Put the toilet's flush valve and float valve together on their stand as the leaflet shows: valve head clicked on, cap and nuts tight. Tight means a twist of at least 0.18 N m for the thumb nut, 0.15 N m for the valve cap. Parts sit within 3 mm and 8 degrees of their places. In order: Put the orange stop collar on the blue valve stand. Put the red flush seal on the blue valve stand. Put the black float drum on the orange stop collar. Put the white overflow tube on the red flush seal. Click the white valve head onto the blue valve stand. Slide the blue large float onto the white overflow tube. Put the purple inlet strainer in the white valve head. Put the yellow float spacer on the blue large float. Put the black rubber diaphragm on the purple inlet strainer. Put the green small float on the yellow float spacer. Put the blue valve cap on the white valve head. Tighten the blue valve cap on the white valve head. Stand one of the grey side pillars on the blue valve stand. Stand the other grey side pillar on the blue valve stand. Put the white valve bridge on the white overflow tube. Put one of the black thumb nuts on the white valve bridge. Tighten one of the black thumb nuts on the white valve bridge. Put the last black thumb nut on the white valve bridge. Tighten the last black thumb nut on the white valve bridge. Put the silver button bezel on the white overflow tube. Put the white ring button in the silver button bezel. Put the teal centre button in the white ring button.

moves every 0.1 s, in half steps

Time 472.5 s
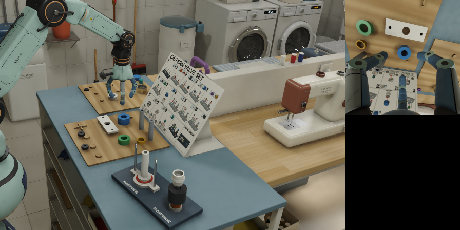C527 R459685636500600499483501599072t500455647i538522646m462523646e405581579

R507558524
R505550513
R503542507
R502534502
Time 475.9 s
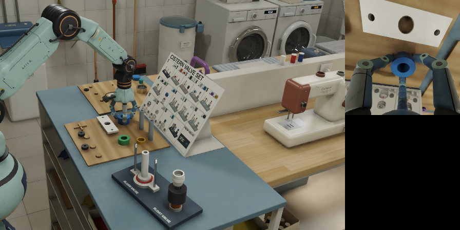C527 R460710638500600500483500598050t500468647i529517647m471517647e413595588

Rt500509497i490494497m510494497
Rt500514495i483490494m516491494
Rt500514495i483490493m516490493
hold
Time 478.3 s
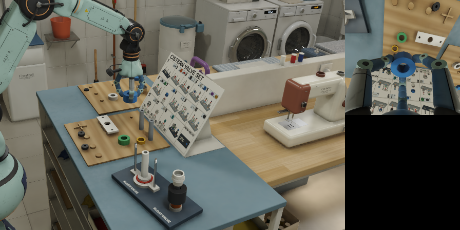C527 R470665601500600501483499598047t500469646i527516646m472516646e401571562

R525500413i485489494
R525500413
R525498413
R525496413
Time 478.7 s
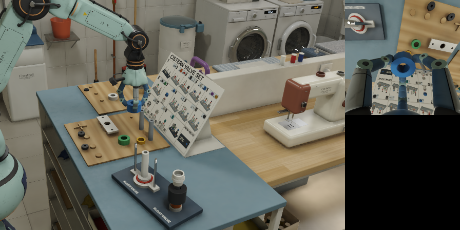C527 R476665582500600501483499598047t500469646i528516646m473516646e401569555

R524496409
R526498409
R528498410
R530496412
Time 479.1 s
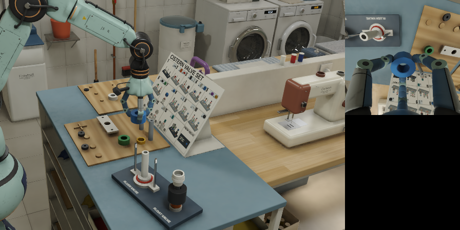C527 R481665562500600501483499598047t500469646i528516646m473516646e402569548

R530496412
R527494418
R524492423
R520496433
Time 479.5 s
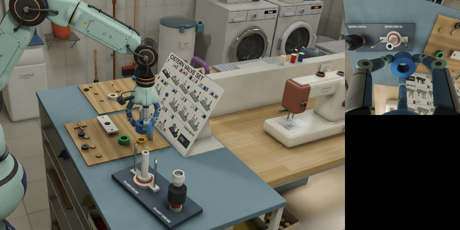C527 R486663546500600501483499598047t500469646i528516646m473516646e405570543

R518502442
R513508454
R509514467
R504520480
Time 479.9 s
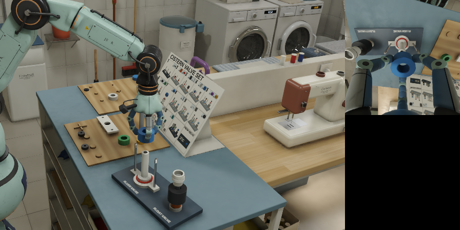C527 R489665535500600500483500598047t500469646i528516646m473516646e408571539

R502522492
R500518498
R498512500
hold
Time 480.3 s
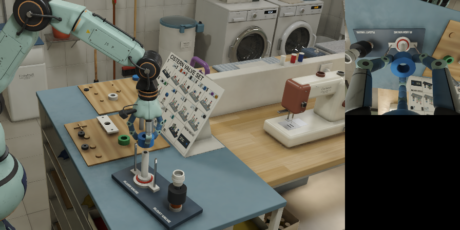C527 R489669534500600500483500598047t500469646i528516646m473516646e409572539

hold
hold
R502502500
R502506500
R502510500
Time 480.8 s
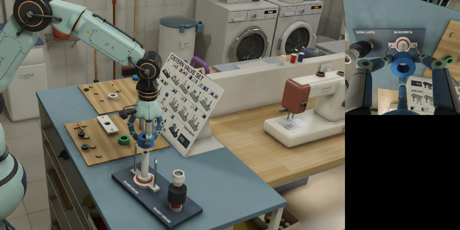C527 R489670534500600500483500598047t500469646i528516646m473516646e410572539

R500512502
R500512502
R500510502
R500510500
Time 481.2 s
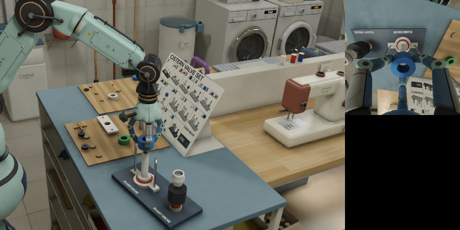C527 R489672535500600500483500598047t500469646i528516646m473516646e410573539

R500510500
R500510500
R500512500
R500512500
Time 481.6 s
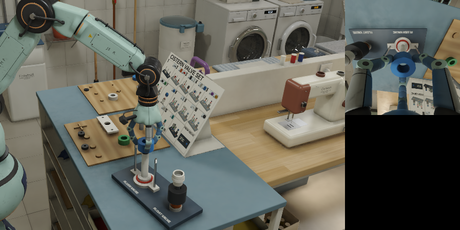C527 R489674535500600500483500598047t500469646i528516646m473516646e411573539

R500512500
R500510500
R500510498
R500510498i484491493m514490494
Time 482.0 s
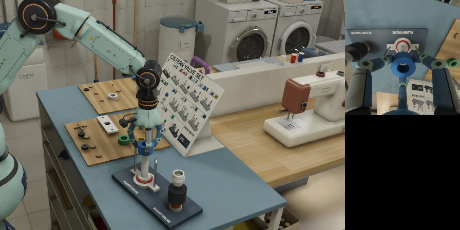C527 R489677535500600500483500598047t500469646i528516646m473516646e412574539

R500512500
R498512500
R498510500
R500510500i485490494
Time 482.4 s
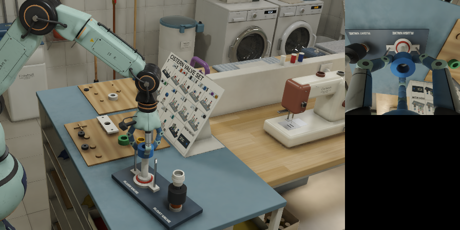C527 R489679534500600500483500598047t500469646i527517646m472516646e413575539

R502512500
R502510500
R500504500
hold
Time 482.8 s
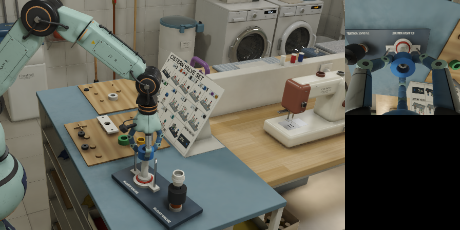C527 R489681534500600500483500598047t500469646i527517646m472516646e414575539

hold
Ri486489494m516491494
R500502500
R500506500
R500510500
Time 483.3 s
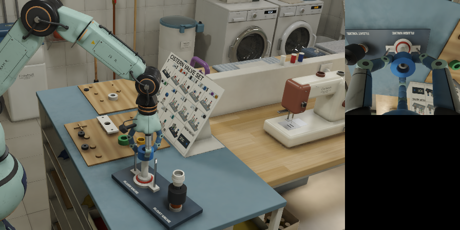C527 R489682534500600500483500598047t500469646i527516646m472516646e414576539

R500514500
R500520500
R500528500
R500532500
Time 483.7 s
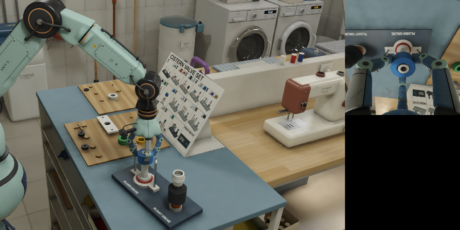C527 R489686534500600500483500598047t500469646i527516646m472516646e416577539

R500534500
R500536500
R500536502
R500534502
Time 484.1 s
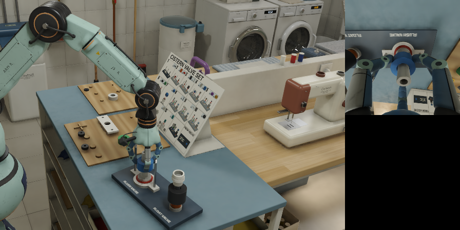C527 R489693534500600500483500598047t500469646i528516646m472516646e420580539

R498532500
R498526500
R500520500
R500516500
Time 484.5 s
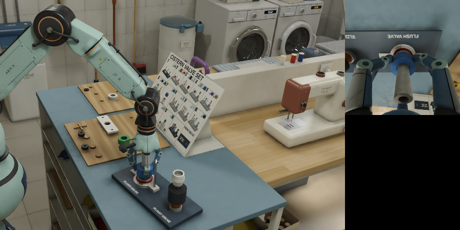C527 R489700535500600500483500598047t500469646i528516646m472516646e422582539

R500512500
Rt500507498i492495498m508495498
Rt500501500i499500500m501500500
Rt500498500i502501500m498501500
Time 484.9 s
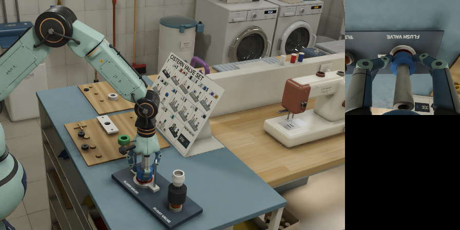C527 R489701535500600500483500598048t500469647i528517646m472517646e423583539

Rt500496500i503502500m496502500
Rt500490500i508504500m492504500
Rt500490500i508504500
Rt500494500i505502500
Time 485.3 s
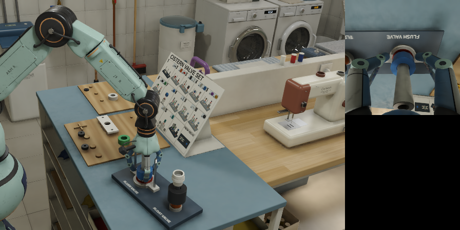C527 R489701535500600500483500598066t500458647i536521646m465520647e423583539

Rm498501500
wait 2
R500492500
R500480500
R500468500
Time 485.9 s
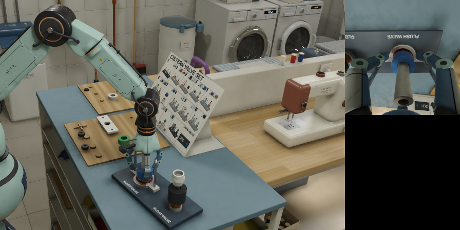C527 R489699535500600500483500598068t500458647i536521646m464521646e422582539

R500458500t500501500
R500444500
R500434498
R500424498
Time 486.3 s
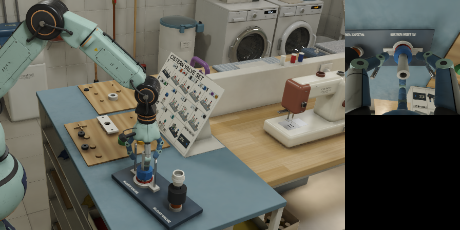C527 R489687534501600500483500598067t500459647i536521646m464521646e416577539

R499418496t500501500i499500500m501500500
R498422479500506500500t500505499i495497499m505497499
R498436461500514500500t500503500i497499500m503498500
R498454438500524500500t500504499i495497499m505497499
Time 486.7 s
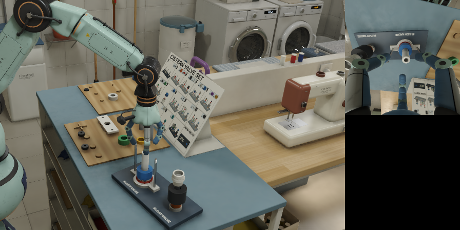C527 R488671530501600500488500599060t500462646i533519646m467519646e410572537

R497478422500530502500t500501501i498499501m502499501
R497490414500532502500t500504499i496498499m505497499
R496494409500532500500t500502501i499499501m501499501
R492496409500532500500t500504499i495497499m505497499
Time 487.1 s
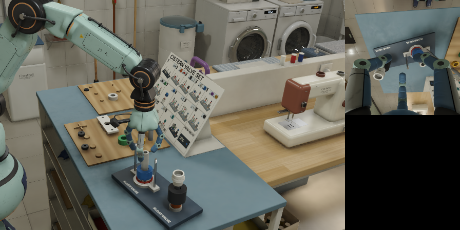C527 R487667512500600500511500599053t500465646i530517646m470517646e409572531

R489498410498532500500t500502501i498499501m501499501
R492498409498534500500t500504499i495498499m505497499
R492498409500532500500t500501501i499500501m501500501
R493496415500530502500t500504499i496497499m505497499
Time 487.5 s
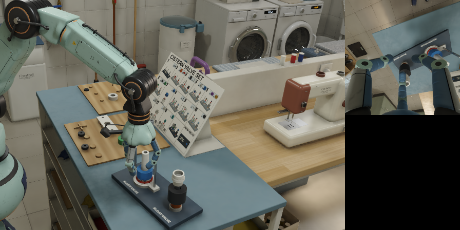C527 R485667492501600500535499594045t500469646i526516646m474515646e410574523

R493496425498526502500t500500501i501500500m500500501
R494496438498522500500t500501500i500500501
R494498448500518500500i500500501m500501500
R496500458500514500500i500500501m499500500
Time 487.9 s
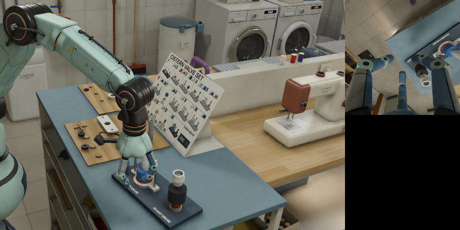C527 R483666479500600500550500587044t500469647i526515646m474515647e411576517

R498498469498510500500
R499498484498506500500m499500500
R501500494
R500500498500502500500
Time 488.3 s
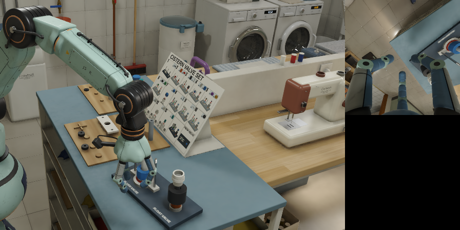C527 R483666473500600500555500583044t500470647i526515647m474515647e412577515

R500500500
hold
hold
hold
B500502500
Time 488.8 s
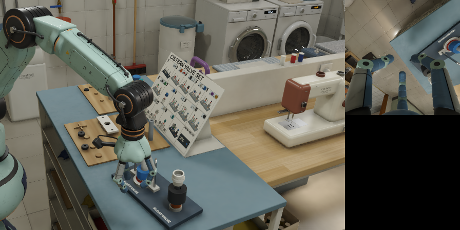C527 R483666473500600500556500583044t500470647i526515647m474515647e412577515

B500503500
B500505500
B500507500
B499508500
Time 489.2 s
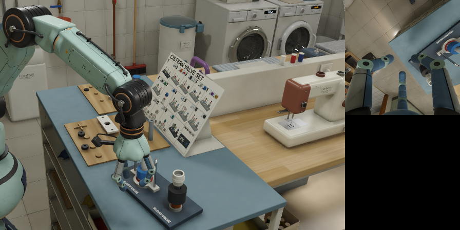C527 R482666476500600500556500583044t500470647i526515647m474515647e411577517

B499510500
B499512500
B500513500
B500515500
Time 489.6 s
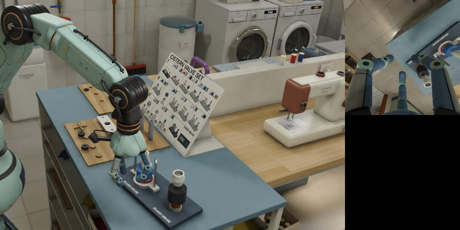C527 R479666480500600500556500583044t500470647i526515647m474515647e408577521

B499516500
R500500500 B499518500
B499520500
B499521500
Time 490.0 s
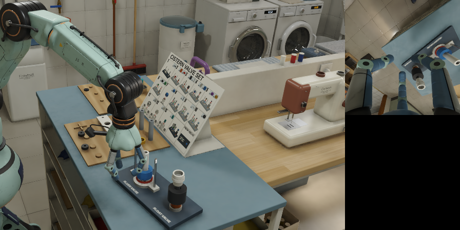C527 R475666487500600500556500583044t500470647i526515647m474515647e405577528

B499522500
B499524500
B499525500
B499527500
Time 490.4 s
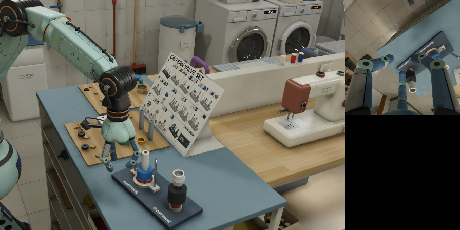C527 R470666497500600500556500583044t500470647i526515647m474515647e400577537

B499528500
B498529500
B498530500
B498531500
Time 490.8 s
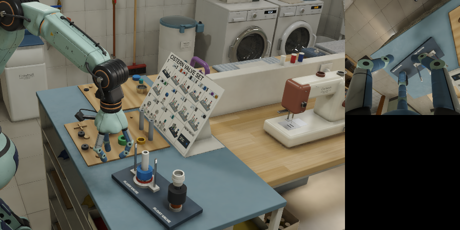C527 R464666508500600500556500583044t500470647i526515647m474515647e394577548

B499533500
B499533500
B498535500
B498535500
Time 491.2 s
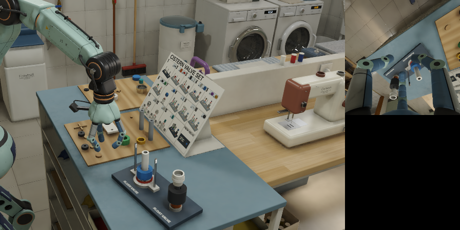C527 R457666521500600500556500583044t500470647i526515647m474515647e386577561

B498536500
B498537500
B499538500
B499538500
